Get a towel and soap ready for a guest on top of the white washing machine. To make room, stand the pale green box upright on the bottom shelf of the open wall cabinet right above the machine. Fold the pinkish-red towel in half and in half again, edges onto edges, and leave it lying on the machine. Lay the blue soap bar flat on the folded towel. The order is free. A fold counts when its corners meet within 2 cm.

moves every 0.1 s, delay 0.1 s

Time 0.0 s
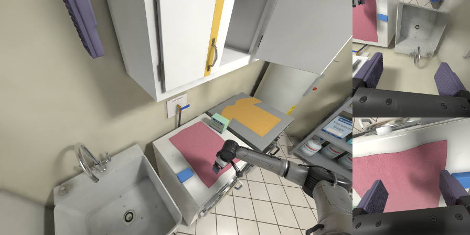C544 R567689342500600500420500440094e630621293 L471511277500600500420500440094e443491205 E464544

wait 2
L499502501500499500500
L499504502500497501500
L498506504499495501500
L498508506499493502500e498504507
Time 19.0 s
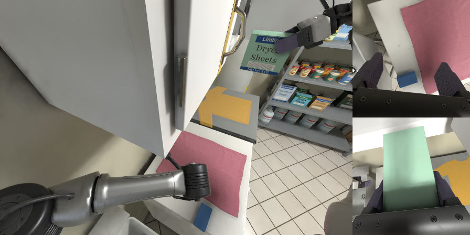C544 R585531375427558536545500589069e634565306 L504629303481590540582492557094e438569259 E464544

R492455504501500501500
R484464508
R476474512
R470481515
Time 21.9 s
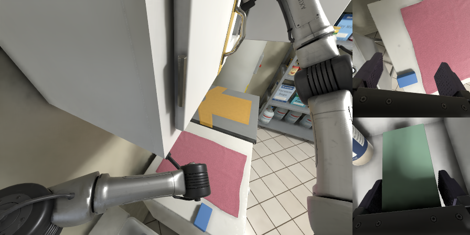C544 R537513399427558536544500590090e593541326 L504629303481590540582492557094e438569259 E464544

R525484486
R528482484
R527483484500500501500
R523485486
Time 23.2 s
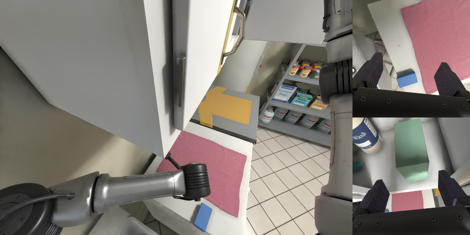C544 R554502389427557536544500590090e602538321 L504629303481590540582492557094e437569259 E464544

B460480507
B456478508
B461481508
B472486506
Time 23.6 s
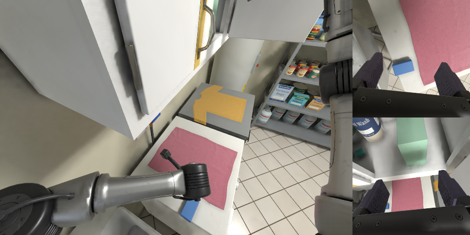C544 R555502389427558536544500590090e600538322 L504629303481590539582492557094e435569261 E464544

B487494502
hold
hold
hold
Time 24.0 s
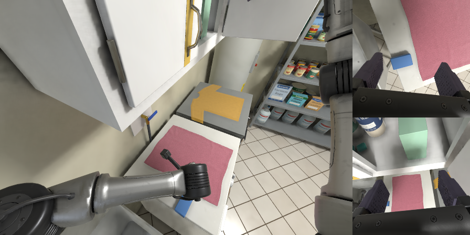C544 R554502389427557536544500590090e602538321 L504629303481590540582492557094e438569259 E464544

hold
hold
hold
hold
R499513500499500499500 L493500507
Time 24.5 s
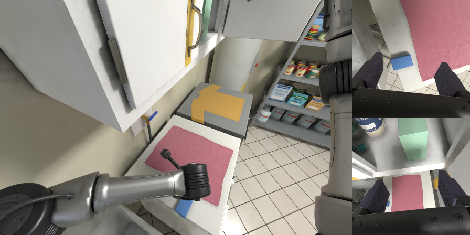C544 R554502389427558536544500590090e602538321 L504629303481590540582492557094e438569259 E464544

R497528500 L486500514500500500496
R495541500498500499500 L482500517
R494548499497501498500 L482500517500500500494
R494552500497501498500 L482501518
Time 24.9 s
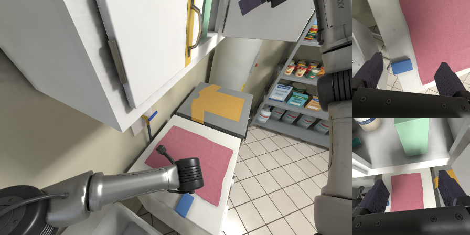C544 R553513389428559535545501589090e608546321 L499629308481590539582492557091e435569258 E464544

R495553500498500498500 L482501518500500500497
R495553499497500498500 L482500518
R494553499497500498500 L482500518
R494554500497500498500 L482500518
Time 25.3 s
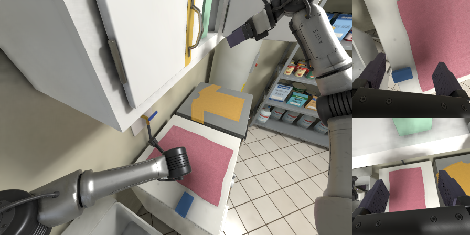C544 R551536389430563534546503589090e617558320 L491630315481590539582492557085e432570257 E464544

R494554500497500498500 L482500518501500500496
R494553500497500497500 L482500518
R494552500498501497500 L482500518500500500500
R493551501498501498500e508508494 L482500518
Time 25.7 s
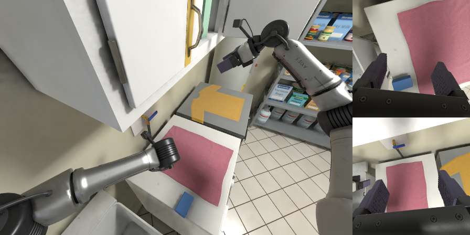C544 R548559389433567531546505588090e623566317 L483630323481590540582492557081e429571256 E464544

R491549503497501498500 L483500518500500500496
R487546506497502498500 L483500518
R484545508498503498496 L482499518500500500497e500500500
R480542510498504498500 L482500518e501498500
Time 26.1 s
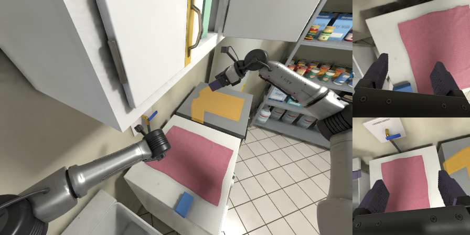C544 R544581390435570530549507587090e624570316 L476630331481590539582492557077e429572255 E464544

R477539512498505498494 L482500518e501501500
R474537515498506499500 L482500518
R472534518499506499496 L482500518501500500496
R468531521499507498500 L483500518
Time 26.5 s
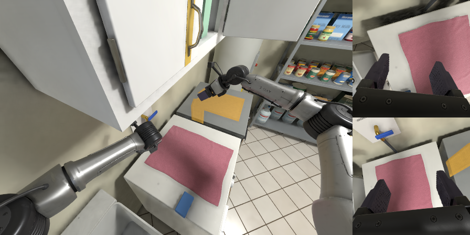C544 R534598395439573533555508583084e617573321 L468629339481590539582492557074e430572256 E464544

R466528522499508498496e464502520 L483500517
R463527524499509499500 L482500518
R462525526499509499496 L482500518500500500496
R461526525499509498500 L484500516
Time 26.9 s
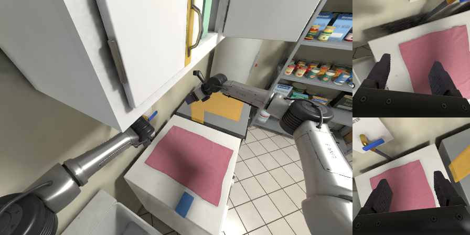C544 R519612405445575538564509576076e602575329 L460630347481590540582492557070e432575257 E464544

R462526525499509498496 L486500514
R463525525500509499500 L491500508
R465523524500508499500
R471518519500507499500
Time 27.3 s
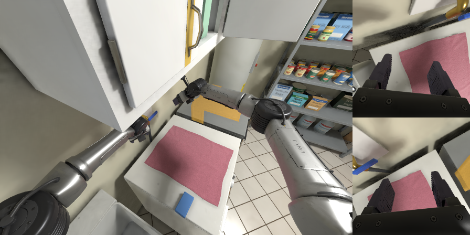C544 R502623416452576543574509567068e579580335 L454630353481590539582492557066e435576258 E464544

R480512513500505499500
R491505507500503499500
R498501503
hold
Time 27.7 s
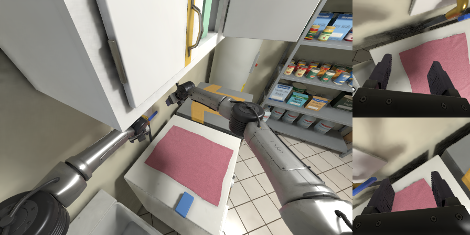C544 R493629421456577546578508562068e562583335 L454630353481590539582492557066e435576258 E464544

hold
R500500500
R500503500 L500503500
R500508500e500507500 L500509500e500508500
R500515500e500514500 L500515500e500515500
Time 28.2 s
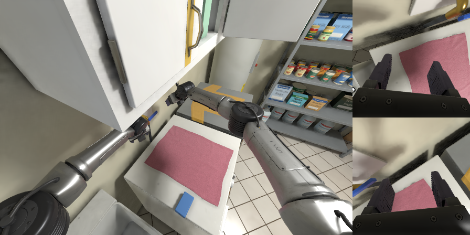C544 R493630422456577546579508561068e562583335 L454630353481590540582492557066e435577258 E464544

R500520500e500520500 L501520499e500520500
R500523500e500523500 L501523500e500523500
R500528500e499525500 L500528500e501526500
R500526500e500524500 L500526500e500524500
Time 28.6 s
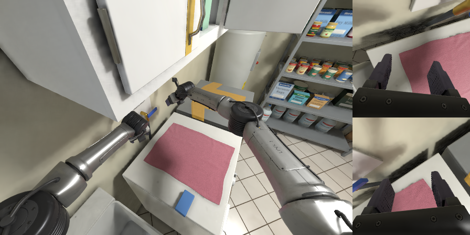C544 R493630422457577546579508561068e562583335 L454630353481590540582492557066e435576258 E464544

R500523500e500523500 L500523500e500523500
R500521500e501522500 L500521500e500522500
R500523500e500522500 L500523500e500522500
R500523500e500522500 L500523500e500522500
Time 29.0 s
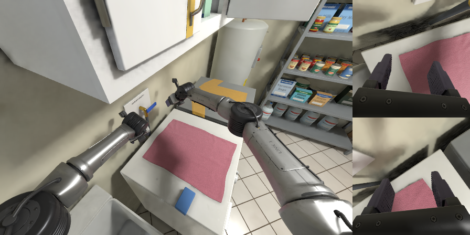C544 R493631422456577546579508561068e562584335 L454631353481590540582492557066e435577258 E464544

R500523500e500523500 L500523500e500523500
R500521500e501522500 L500521500e500522500
R500522500e500523500 L500522500e500523500
R500522500e500522500 L500522500e500522500
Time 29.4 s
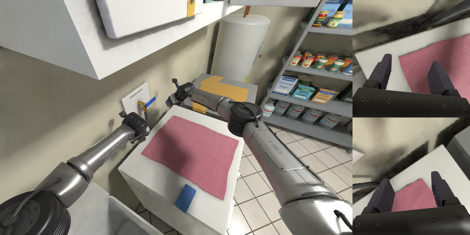C544 R493631422456577546579508561068e561583335 L454631353481590540582492557066e435577258 E464544

R500522500e500522500 L500521500e500522500
R500521500e500522500 L500521500e500522500
R500519500e501520500 L500519500e500519500
R500514500e501517500 L500515500e499517500
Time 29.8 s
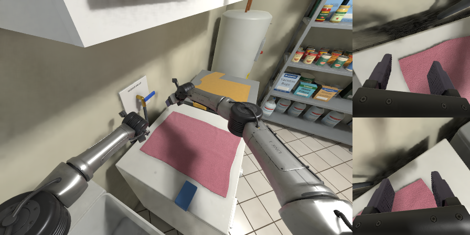C544 R493631422457577546579508561068e561584335 L454631353481590540582492557066e435577258 E464544

R500508500e501511500 L500508500e499511500
hold
hold
hold
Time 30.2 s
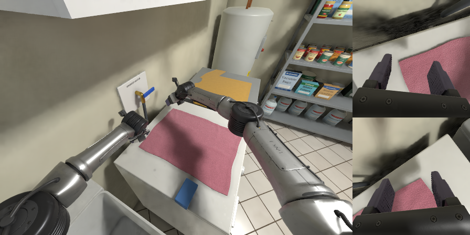C544 R493629422456577546579508561068e562583335 L454630353481590540582492557066e435577258 E464544

hold
L500501500
E506502
E526509
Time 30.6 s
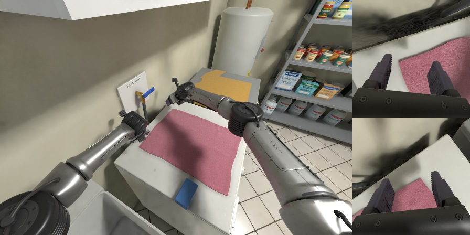C544 R493630422457577546579508561068e562583335 L454630353481590540582492557066e435577258 E464544

E556519
E580528
E587530
E570525
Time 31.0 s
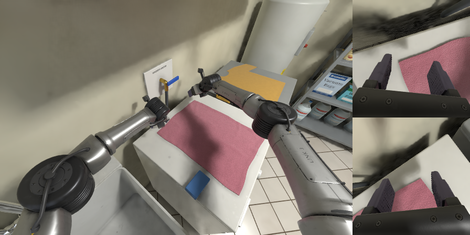C549 R538628419469577555591508541068e585582319 L484629361491590543593492536066e443575274 E477549

hold
hold
hold
hold
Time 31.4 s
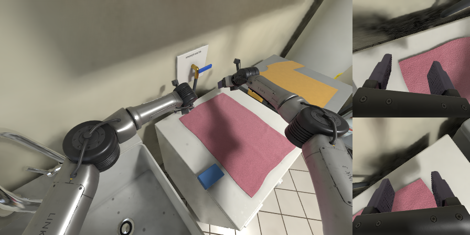C553 R573627410479577560597508523068e599581303 L508628363499590544598492518066e452574285 E488553

hold
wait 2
R503508501500500500484 L498508498500500500486
R505516503500500500469 L495517497500500500471
R506521503 L493521496
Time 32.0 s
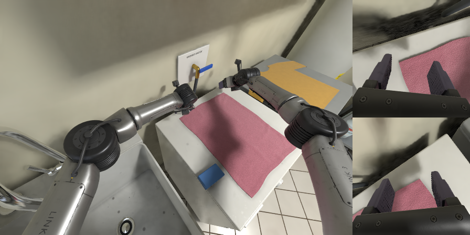C553 R575629410480577560597508523068e599581302 L509630363500590544598492518066e452575285 E488553

R505520503500500501469 L494520496500501501467
R505517502 L496517498
R503514502 L498515499
R501513501 L499513500
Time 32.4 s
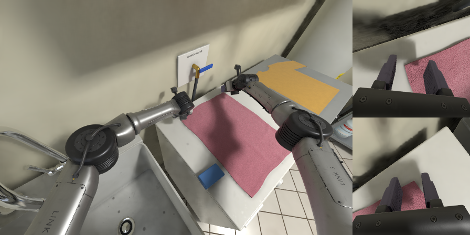C553 R577637411479577560597509523034e595587303 L507638362499590544598493517046e450579285 E488553

R500512500 L500512500
R500512500 L501511500
R500511500 L501510500
R500507500 L500506500
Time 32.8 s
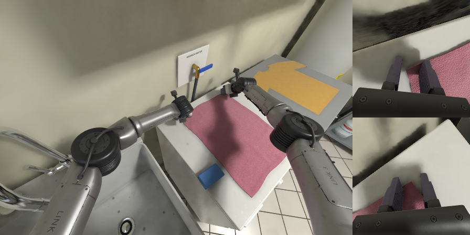C553 R577642411479577560597509523033e593590304 L506643362499590544598493517033e451582285 E488553

hold
hold
R498506499501500500494 L501506500501500499493
R497505499501500500487 L502505500501500499487
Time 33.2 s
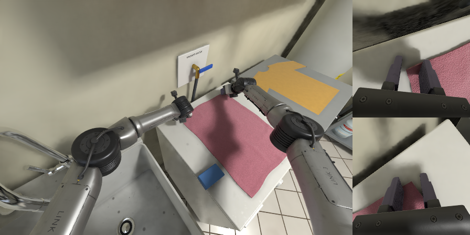C553 R577642411480577560597508522033e593590303 L507643361499590544598493517033e451582285 E488553

R496505499500499500500 L503505500
R494505499500499500483 L505505500500500499482
R494505498 L502505500
R496505497500500500493 L500505499500500501493
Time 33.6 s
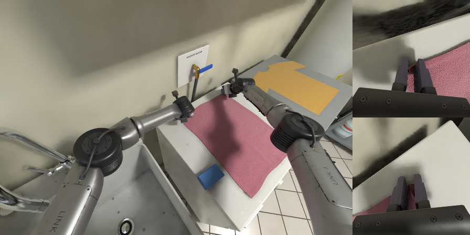C553 R576642411479577560597508523014e593590303 L508643362500590544598492517014e452583284 E488553

R495505497 L501505499
R498505497 L500506499
L500506499500500501495
R498505498
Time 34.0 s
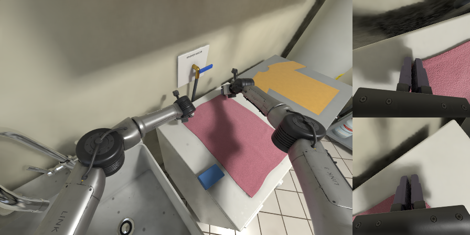C553 R575642411479577561597508523005e594590303 L509643362500590544598492517004e453583284 E488553

L498506498
hold
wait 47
R501497494500500500500 L501498494
R504488490501500501500 L503489490501500501500
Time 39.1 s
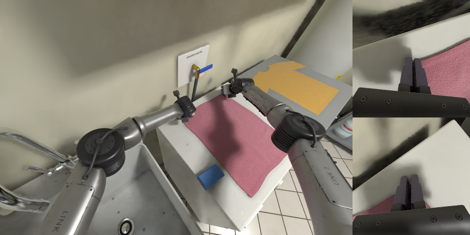C553 R574642411479577561597508523005e593590303 L510643362500589545598492517003e454583284 E488553

R509478487502500502500 L507478487502500502500
R511471487503500502500 L510471487502500502500
R511469487503500502500 L510469487502500502500
R509472486502500502500 L509472486502500502500
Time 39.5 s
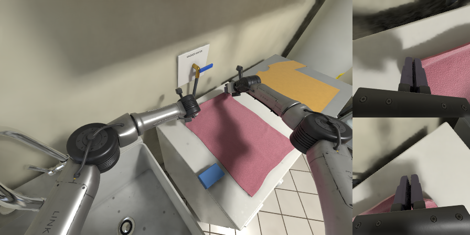C553 R577633406478575563597509523005e607584299 L512634357498588547598494517002e451576285 E488553

R507477488502500502500 L507478488
R506483492 L505484492501500501500
R503491497 L502492497
hold
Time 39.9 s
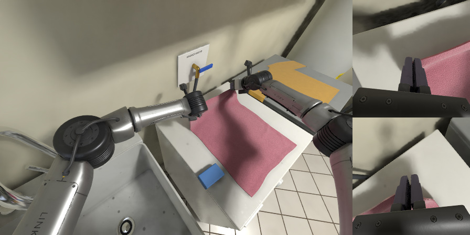C553 R581623401476572565597511523005e616579294 L516624352496587549599495516002e450570285 E488553

hold
hold
hold
B498498500
L500500500 B489495500
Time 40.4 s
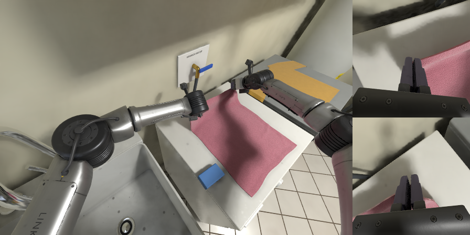C553 R581623401476572565597511523005e617579294 L516624352496587549599495516002e450569285 E488553

B478490500
R502503496500500500500 B467484500
R503502497 B457480500
B450476500
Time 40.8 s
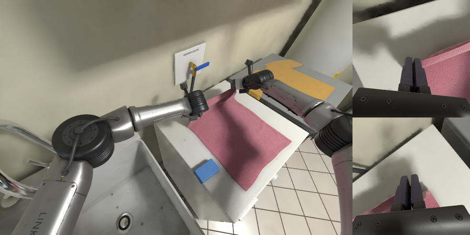C553 R581623401476572565597511523005e617579293 L516623352496587549599496516002e451569285 E488553

B445474500
B443473500
B442472500
B444473500
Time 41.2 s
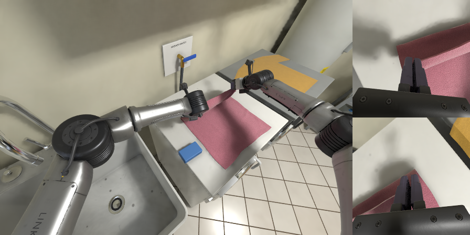C553 R581623401476572565597511523005e617579294 L516624352496587549599496516002e450569285 E488553

B448476500
B454479500
B462482500
B471486500
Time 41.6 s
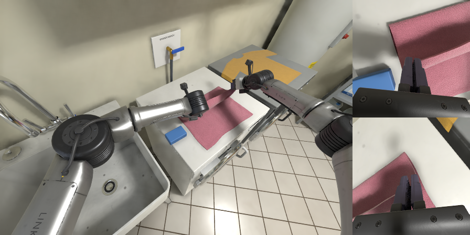C553 R581623401476572565597511523005e617579294 L516624352496587549599496516002e450569286 E488553

B482491500
hold
hold
hold
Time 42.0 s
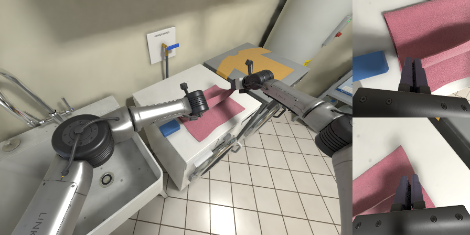C553 R581623401476572565597511523005e616579294 L516624352496587549599495516002e450569286 E488553

hold
hold
hold
hold
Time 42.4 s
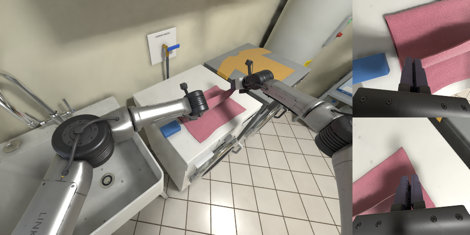C553 R581623401476572565597511523005e617579294 L516624352496587549599495516002e450569285 E488553

hold
hold
R505506492503500502500 L505505490502500502500
R510512483506500504500 L510511479505500504500
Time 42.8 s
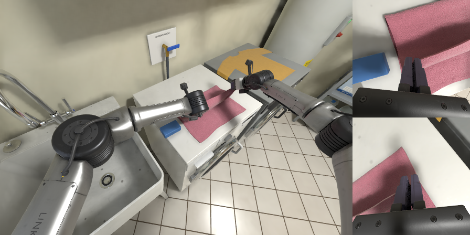C553 R581623401476572565597511523005e617579294 L516624352496587549599495516002e450569285 E488553

R516518475508500505500 L514516470507500505500
R517519473509500507500 L515517466507500505500
R516518474509500507500 L514517468507499506500
R514517476508500506500 L513516472506499505500
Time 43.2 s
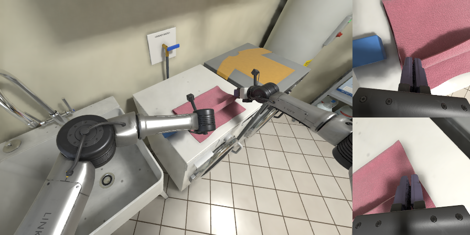C553 R586629392471563572596516525005e628583284 L521629341490581557599500516002e452570285 E488553

R512515483506500504500 L510514480504500504500
R508512489 L507513487
R506510493 L504513492
R505510495 L503512495
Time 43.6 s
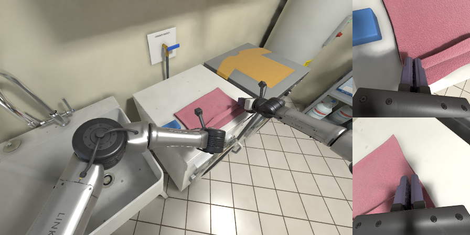C553 R591636384467554577594520526005e635586276 L526636332486577563598504517002e458572285 E488553

R504507497 L502507496
hold
R502500500
hold
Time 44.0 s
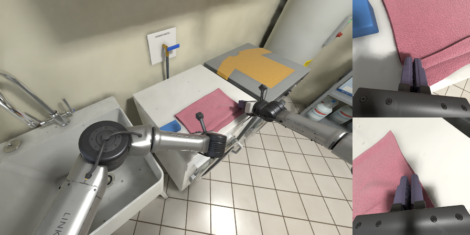C553 R592638382467554577594520526005e636587275 L527639330486577563598504517002e459574285 E488553

R502501500500500500512 L499501500500500500515
hold
L499500500
hold
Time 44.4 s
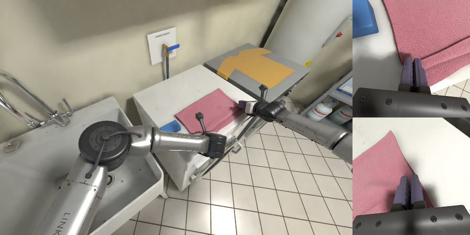C553 R592638382466554577594520527005e637586274 L527639330486576563598504517005e459575285 E488553

hold
hold
R500500501500500500512 L500500500500500500512
R502499501 L499499500
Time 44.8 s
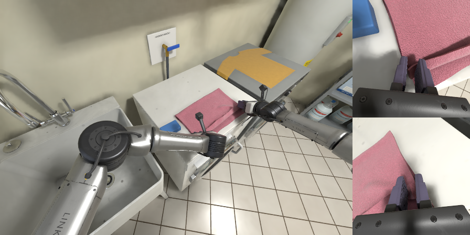C553 R593638382467554577594520526017e636587274 L527639330486577563598504517017e459574285 E488553

R503498501500500500515 L497499500500500500515
R505498501 L495498499
R505497501500500500504 L495497498
R506490497 L499490496
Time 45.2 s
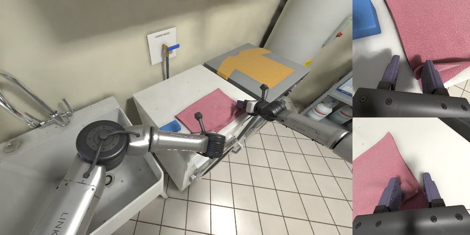C553 R594638382467554577594520526041e637586275 L526639330486577563598504517041e457574285 E488553

R506481493500500499513 L504481493500500500513
R506474492 L506474492
R503472493500500500515 L503472494500500500516e499479499
R489475495499500500500e503490498 L491476502499499499500
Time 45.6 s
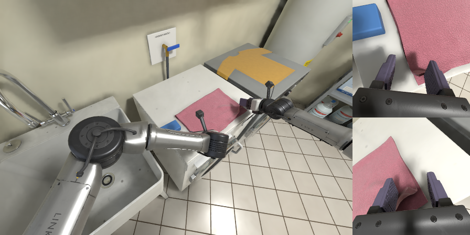C553 R597631380468554577595519526055e640583271 L526631327486576563598504517054e457569285 E488553

R473482497496500499500e496490507 L478482509498498498500
R457491500495500499500e489494515 L465490516498498498500
R449501500494500498500 L459499520498498498500
R446502499494499498500 L456501521498498497500
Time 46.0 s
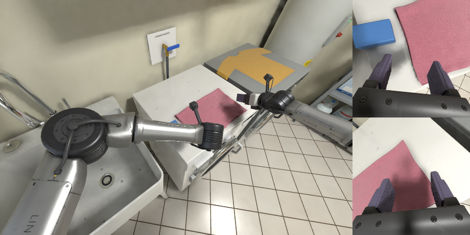C553 R586623379468558575595519525066e639580273 L518623330486578561598502519066e448563285 E488553

R446503499493499498500 L456503521497498496500
R447502500493500498500 L456502522497497497500
R446501500494500498500e471499527 L455502522498497497500
R446502499494500498500 L455502521498498497500
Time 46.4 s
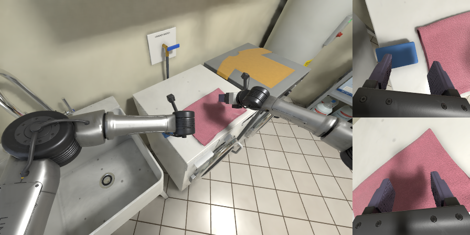C553 R563624378470566568595519524066e628582284 L499624339488581557597499522066e432564283 E488553

R447503499494500498500 L456502521497498497500
R447503499493500499500 L457502521497497497500
R447502499493499499500 L456501522498497497500
R447502499494499498500e458497523 L456501522498497497500
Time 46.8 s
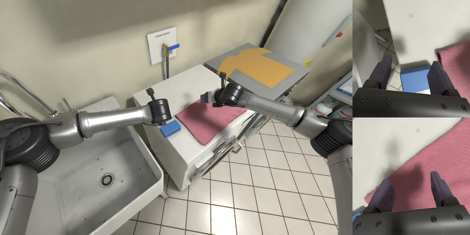C553 R540625378472573562596518522066e614582295 L479625349490584554596495526066e418566280 E488553

R446502499494500498500 L455502521498498497500
R446501500494500498500 L456502521498498496500
R447502499494500498500 L456502521498497496500
R447502499494500498500 L456501521498497497500
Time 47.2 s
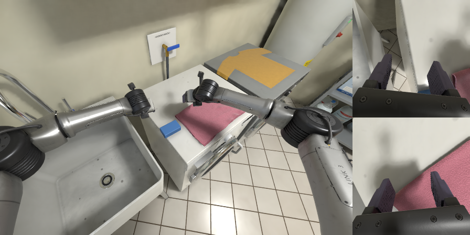C553 R516626377473580554596518521066e594582304 L460626358492586550595491530066e409568276 E488553

R447502499493500498500 L456501522498498497500
R447501499494499498500 L456501522498498497500e496504499
R447501499494499498500 L456502521498497497500
R448502499494500498500 L458501521498497497500
